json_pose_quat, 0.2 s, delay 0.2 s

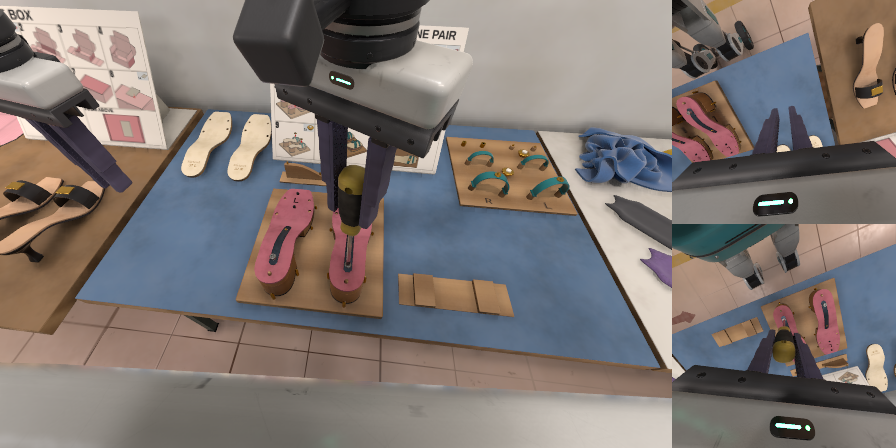R 331 -6 234, 1 -1 -100, 54 84 0, 33. L 410 360 181, 0 0 -100, 26 97 1, 19. Head 3 55. Camera 142 3 467, 58 3 -82, 5 -100 0
{"right": {"position": [0.331, -0.006, 0.234], "rotation": [0.005, 0.280, 0.960, -0.003], "gripper": 0.033}, "left": {"position": [0.410, 0.360, 0.181], "rotation": [0.001, 0.132, 0.991, 0.002], "gripper": 0.019}, "head": [0.048, 0.958]}

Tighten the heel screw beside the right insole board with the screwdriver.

{"right": {"position": [0.331, -0.006, 0.230], "rotation": [0.004, 0.500, 0.866, -0.001], "gripper": 0.000}, "left": {"position": [0.410, 0.360, 0.180]}}
